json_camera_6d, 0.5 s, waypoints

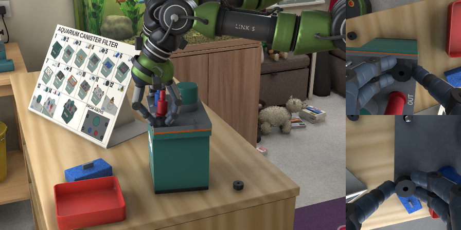R -47 -66 1303, 0 96 29, 27 28 -92, 19, tips 0 -18 146, 12 17 147, -12 18 147. L -28 5 1142, 13 88 45, -99 14 1, 19, tips 0 18 146, 12 -17 147, -12 -18 147. Base. Camera 672, -2 -92 -40
{"right": {"position": [-0.047, -0.066, 1.303], "rotation": [0.963, -0.078, 0.259, 0.270, 0.276, -0.923], "gripper": 0.019, "thumb": [0.000, -0.018, 0.146], "index": [0.012, 0.017, 0.147], "middle": [-0.012, 0.018, 0.147]}, "left": {"position": [-0.028, 0.005, 1.142], "rotation": [0.058, 0.447, -0.892, -0.990, 0.140, 0.006], "gripper": 0.019, "thumb": [0.000, 0.018, 0.146], "index": [0.012, -0.017, 0.147], "middle": [-0.012, -0.018, 0.147]}, "base": [0.000, 0.000, 0.000]}

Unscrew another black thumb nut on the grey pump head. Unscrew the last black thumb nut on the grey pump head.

{"right": {"position": [-0.047, -0.063, 1.304], "rotation": [0.450, -0.329, 0.830, 0.886, 0.048, -0.462], "gripper": 0.000, "thumb": [0.000, 0.008, 0.132], "index": [0.012, -0.001, 0.138], "middle": [-0.012, -0.004, 0.137]}, "left": {"position": [-0.028, 0.006, 1.140], "rotation": [0.856, 0.246, -0.454, -0.516, 0.456, -0.725], "gripper": 0.000, "thumb": [0.000, -0.009, 0.131], "index": [0.012, 0.004, 0.137], "middle": [-0.012, 0.001, 0.139]}, "base": [0.000, 0.000, 0.000]}
